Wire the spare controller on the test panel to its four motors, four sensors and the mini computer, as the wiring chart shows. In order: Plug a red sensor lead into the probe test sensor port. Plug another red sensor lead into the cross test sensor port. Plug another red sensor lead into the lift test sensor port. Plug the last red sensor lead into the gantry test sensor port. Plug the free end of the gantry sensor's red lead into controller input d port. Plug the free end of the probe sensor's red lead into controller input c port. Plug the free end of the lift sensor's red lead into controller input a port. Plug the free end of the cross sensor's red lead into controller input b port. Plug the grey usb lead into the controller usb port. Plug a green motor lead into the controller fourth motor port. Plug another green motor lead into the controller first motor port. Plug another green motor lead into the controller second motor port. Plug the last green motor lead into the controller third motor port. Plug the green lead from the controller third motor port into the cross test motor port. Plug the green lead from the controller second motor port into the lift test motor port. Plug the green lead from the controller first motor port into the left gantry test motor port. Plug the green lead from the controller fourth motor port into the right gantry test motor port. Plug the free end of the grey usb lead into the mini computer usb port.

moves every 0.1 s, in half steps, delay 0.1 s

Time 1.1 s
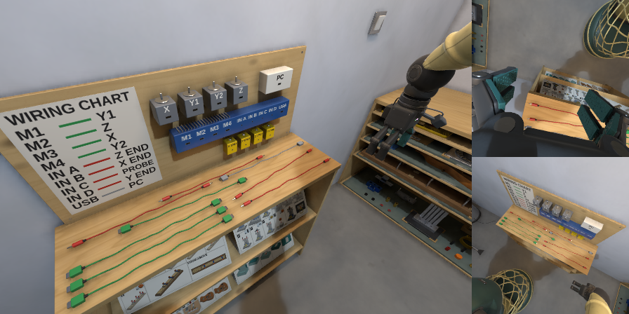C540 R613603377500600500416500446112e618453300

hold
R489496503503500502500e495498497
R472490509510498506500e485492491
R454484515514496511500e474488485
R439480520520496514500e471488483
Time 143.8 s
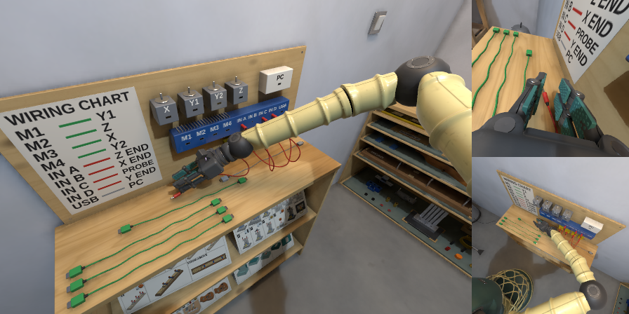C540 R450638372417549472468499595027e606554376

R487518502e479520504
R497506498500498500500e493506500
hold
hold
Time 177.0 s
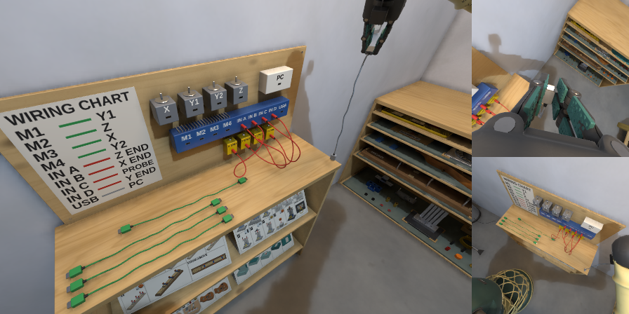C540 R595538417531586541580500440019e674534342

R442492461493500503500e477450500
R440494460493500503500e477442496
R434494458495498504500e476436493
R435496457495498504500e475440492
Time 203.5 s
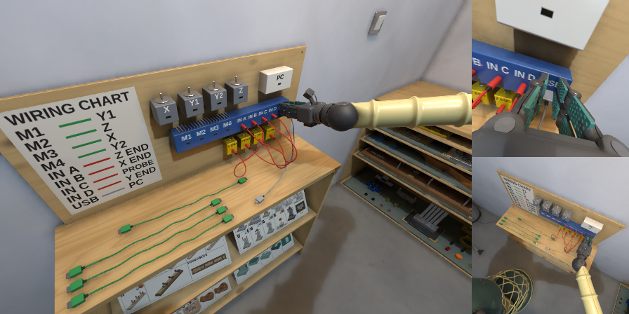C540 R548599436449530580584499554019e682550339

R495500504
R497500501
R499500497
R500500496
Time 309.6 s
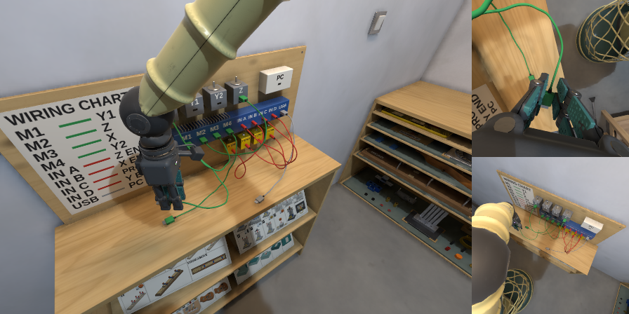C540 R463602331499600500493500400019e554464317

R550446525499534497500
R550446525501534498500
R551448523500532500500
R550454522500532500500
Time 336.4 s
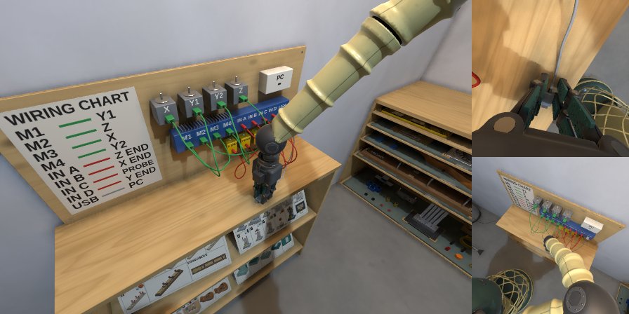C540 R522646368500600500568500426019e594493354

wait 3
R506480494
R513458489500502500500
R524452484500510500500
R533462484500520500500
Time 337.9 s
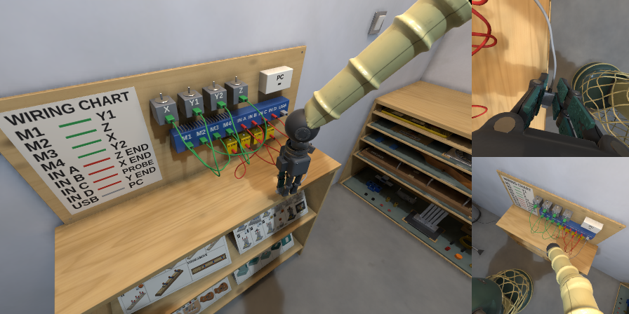C540 R544632366499600500524500403020e612478340

R544484524501532498500
R546482528501532498500
R553480532500530500500e546494481
R557476534500530500500e552494479
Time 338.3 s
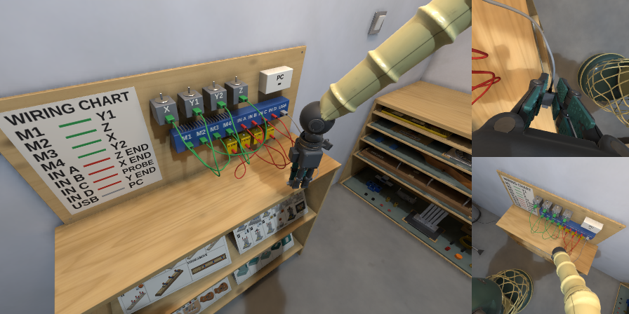C540 R553628371500600500503500400019e620475335

R555476533500532500500e541492478
R549474531499532497500e530490476
R543470530499532497500e526488476
R540468526501532498500e522486474
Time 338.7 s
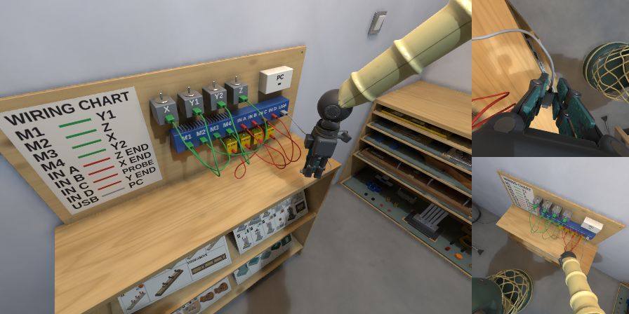C540 R564623378500600500479500402019e628474330

R532464521501532498500
R520458517501532498500
R509446520500532500500
R502434524500532500500
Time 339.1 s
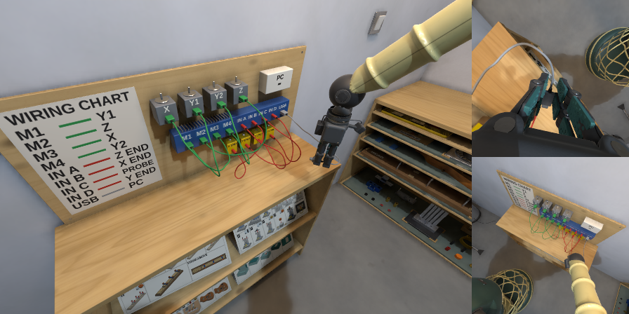C540 R571613383500600500453500412019e631469323

R496424530498532499500
R489422535498530499500e490478473
R482424538501532498500e484480479
R481428540501532498500e477480484
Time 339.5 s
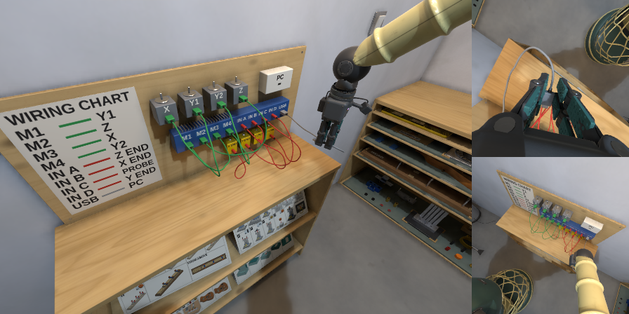C540 R569596391500600500433500426019e629464317

R474432540500524500500e473484491
R469438540500518500500
R462440545500516500500
R453442549500516500500
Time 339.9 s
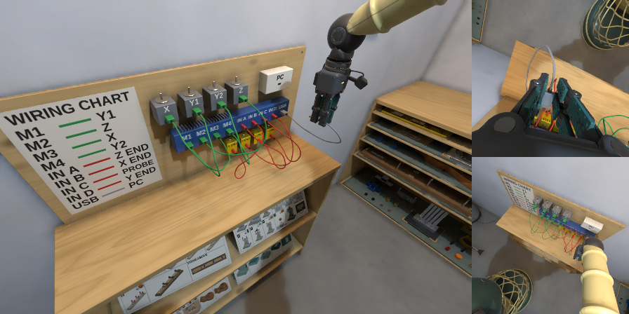C540 R563581400500600500422500438019e622461316

R449450555500516500500
R446462559500514500500
R451476564502508501500e457518537
R455486564e464524541
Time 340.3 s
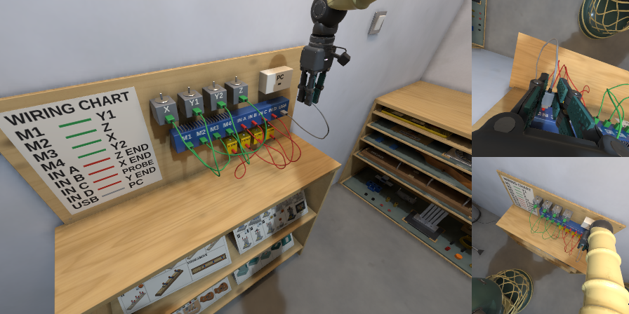C540 R552573413501600500416500446019e610463322

R466494554e469522537
R476498537
R487498518
hold
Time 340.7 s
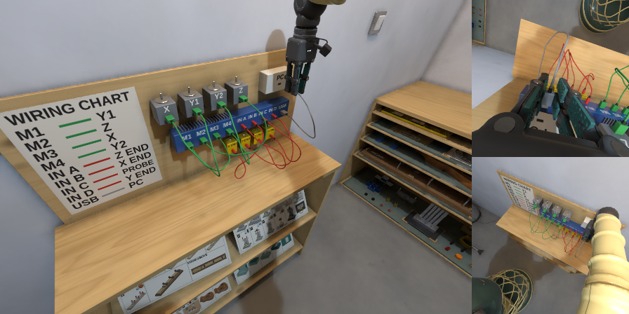C540 R546572422500600500416500446019e605466329

hold
R501500498
hold
hold
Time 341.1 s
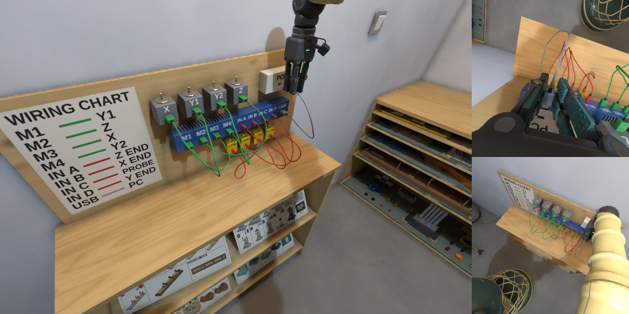C540 R546572422500600500416500446019e605466329

R496500502
R493500508
R491502511
R492502514
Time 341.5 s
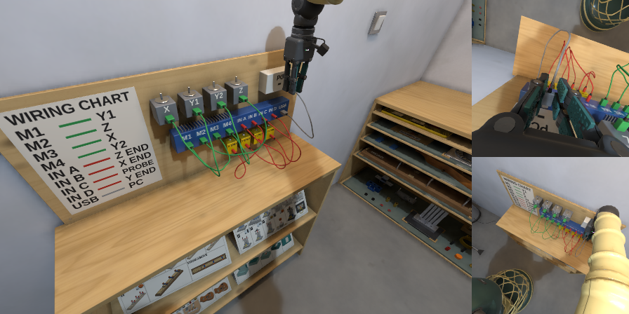C540 R545572424500600500416500446019e604467330

R489500514
R489498514
R491500511
R493502508
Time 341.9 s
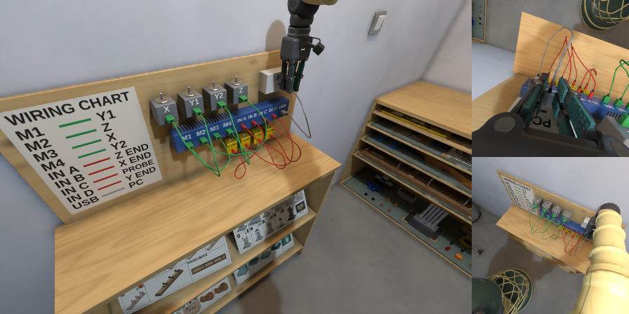C540 R543572427500600500416500446019e602469332

hold
hold
hold
hold
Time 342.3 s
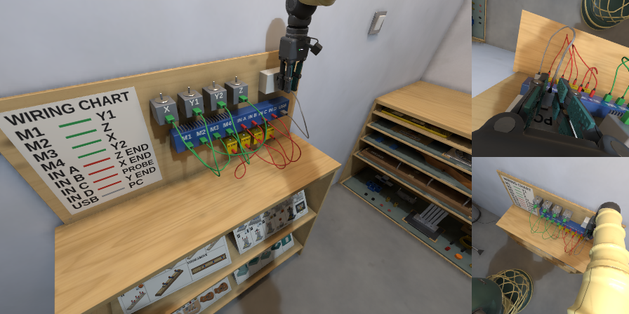C540 R543572428500600500416500446019e601469332

hold
R499498502
R498498503
R495498504
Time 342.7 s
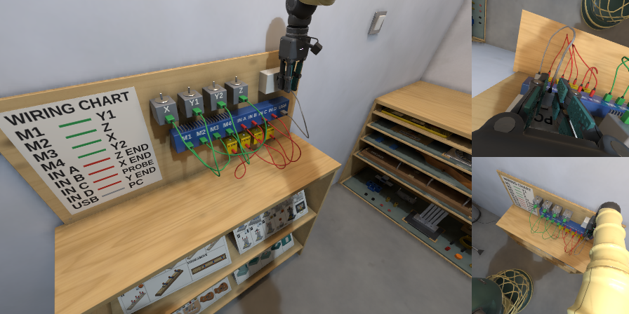C540 R543572428500600500416500446019e601469333

R493500508
R494500506
R497498505500502500500
R497500505
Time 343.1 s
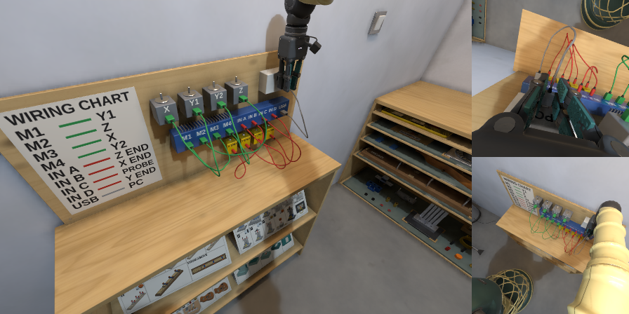C540 R542572429500600499416500446019e600470333

hold
hold
R496500507
R495500509
R494500510
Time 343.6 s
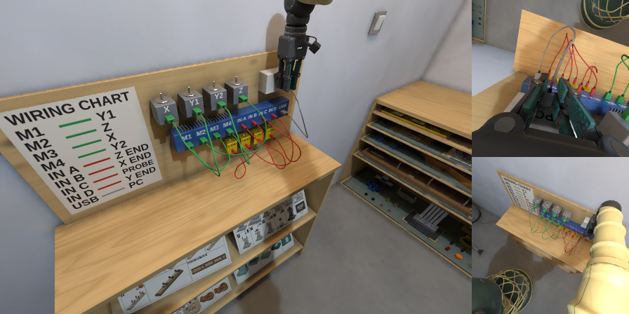C540 R542572429500600499416500446019e599470334

R493500512
R491500511
R492500509
R491500511
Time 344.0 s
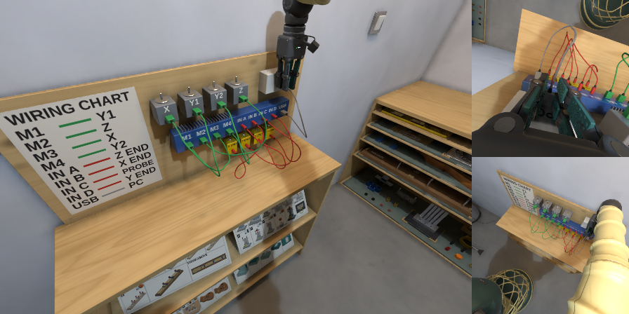C540 R541572430501600499415500447019e598471335

hold
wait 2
R492500514
R489500514
hold
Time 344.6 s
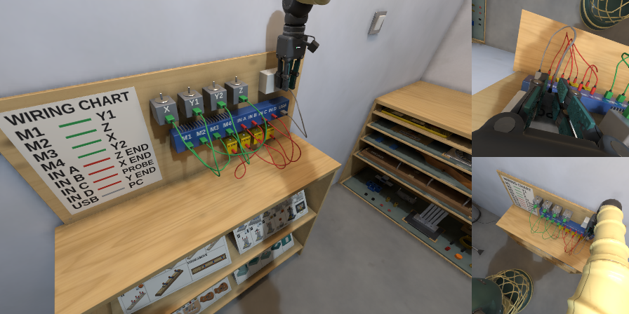C540 R541572430501600498415500447019e598471335

hold
R493502512
R494502510
R496502507
R497502505
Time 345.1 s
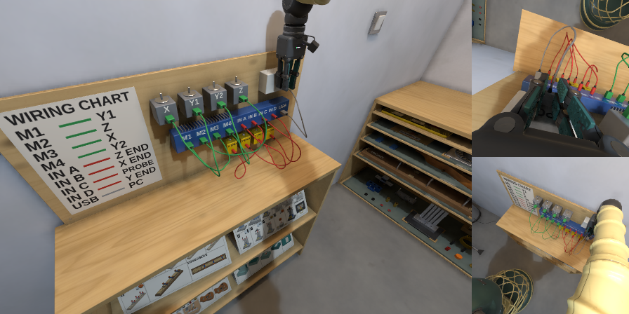C540 R541572430501600499415500447019e598471335

R499502502
R500500500
R501500498
R502500497
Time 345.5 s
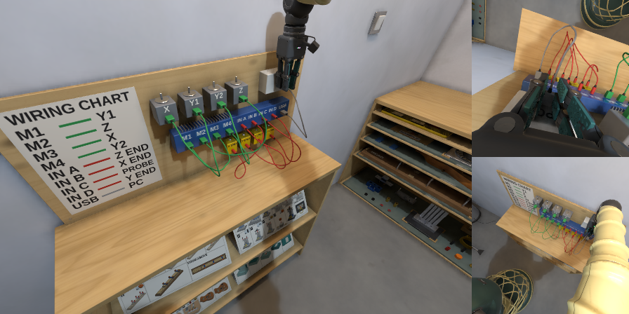C540 R541572430500600500416500446019e599470334

hold
hold
R502500497498500499540
R502500497498500499540
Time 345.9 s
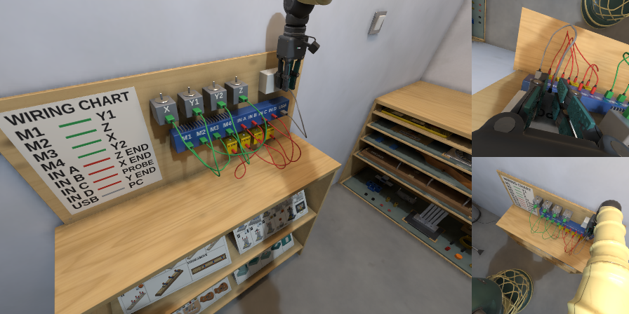C540 R542572430500600500416500446019e599470334

R499498497500500500540
R498498499500500500540
R498500499500500500540
R498500499500500500537
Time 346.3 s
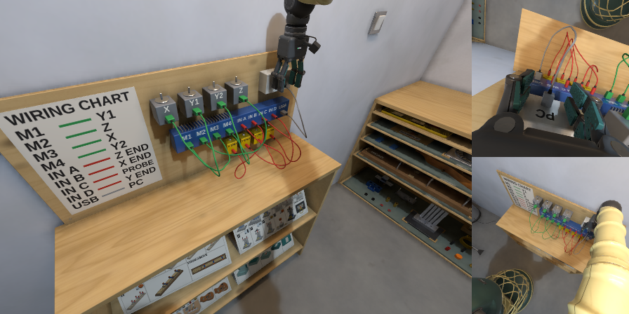C540 R542572429500600500416500447099e600470334

hold
hold
R503492495
R508482486
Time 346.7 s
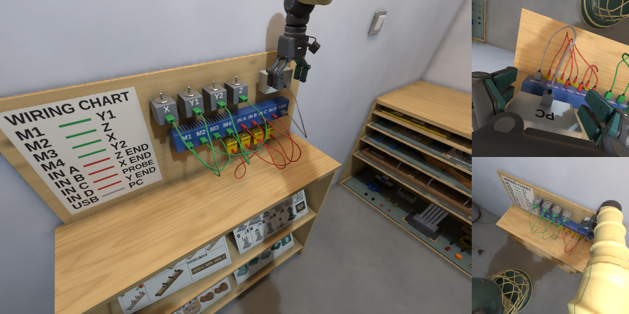C540 R542572429500600500416500447112e600470333

R513470478
R520462470501498498500e529480471
R523462465501496498500
R524464463500492500500
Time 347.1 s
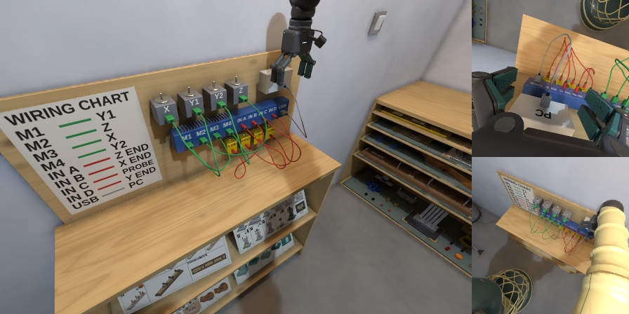C540 R546565423500600500416500445112e605465327

R528468461500490500500
R530472457498490499500
R530474457498490499500
R530476457500490500500
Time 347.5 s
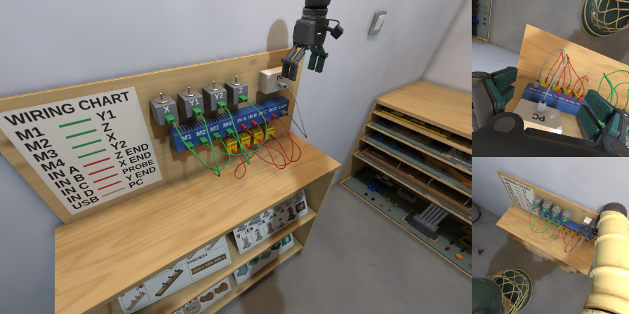C540 R552559415500600500420500440112e614461319

R532478458500488500500
R533478457498484499500
R529480459498484499500e550496471
R525482466498486499500e543498474
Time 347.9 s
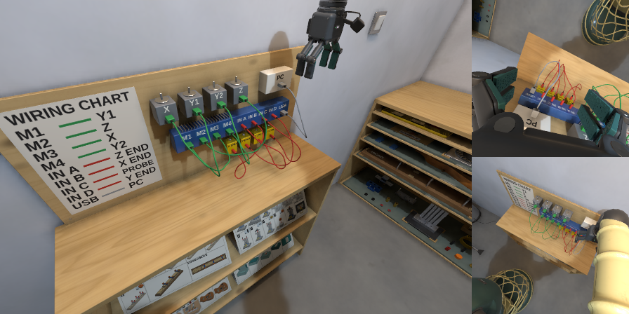C540 R559554405500600501428501431112e624458310

R523486469498488499500e495476457
R518492473498490499500e427448438
R512490477498492499500e382438428
R507488481500494500500e391454440
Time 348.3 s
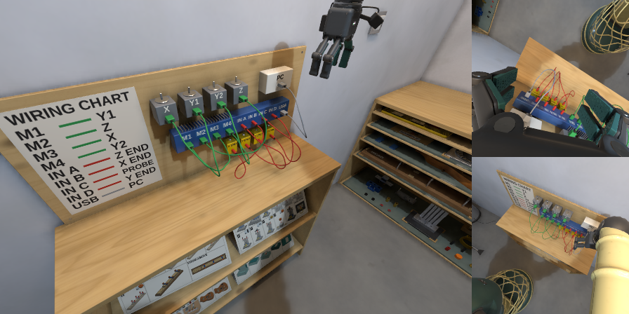C540 R564552400500600500433500425112e613450299

R509490485501496498500e428472457
R516496489500496500500e448482467
R516496489500494500500e455486471
R510492483501494498500e448486467
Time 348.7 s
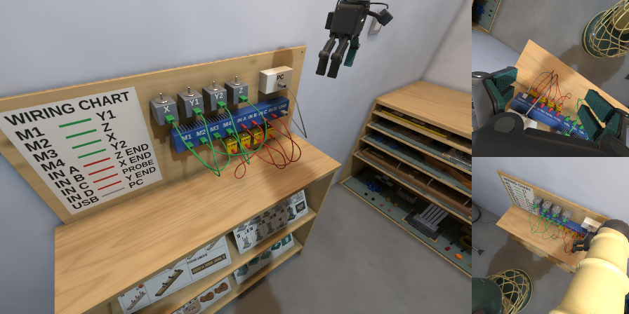C540 R567550396500600500437500423112e600445291

R511490478501492498500e440486464
R509494485e457492475
R505498496e482498492
hold
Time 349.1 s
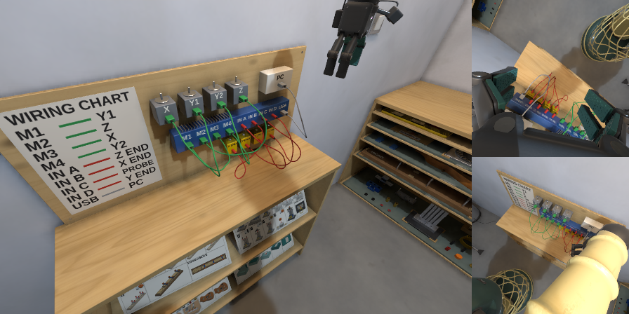C540 R568549393500600501440501420112e591443285

hold
hold
hold
hold
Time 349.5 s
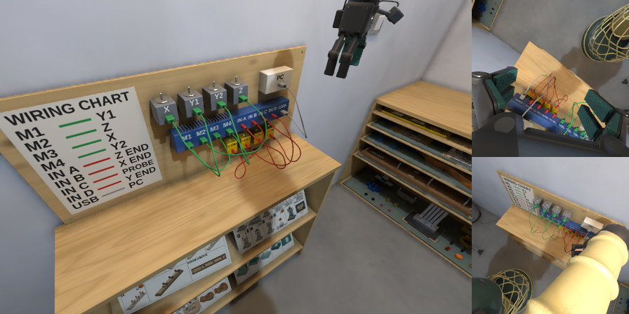C540 R568549393500600500440500420112e591443285

hold
hold
hold
hold
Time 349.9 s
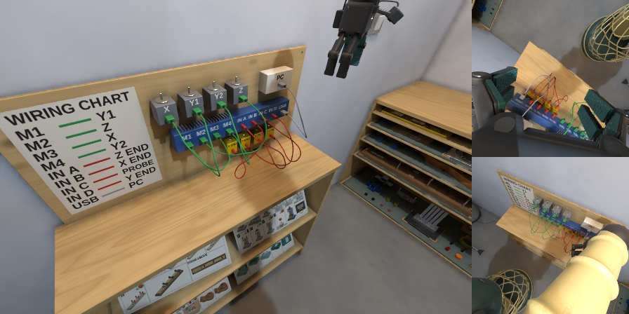C540 R568549393500600500440500420112e591443285

hold
hold
hold
hold
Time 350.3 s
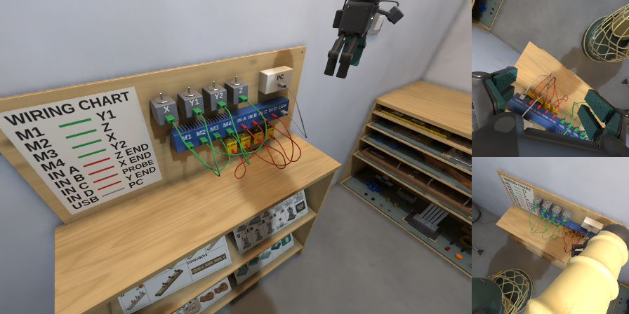C540 R568549393500600500440500420112e591443285

hold
hold
hold
hold
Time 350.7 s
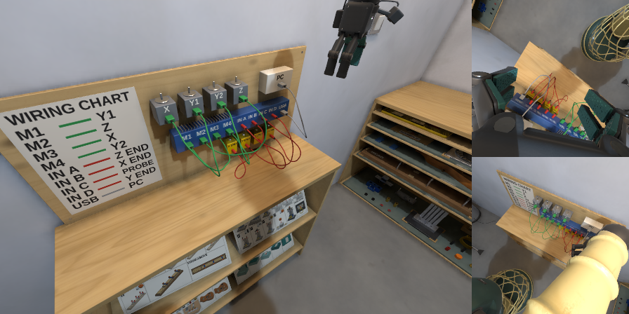C540 R568549393500600500440500420112e591443285

done
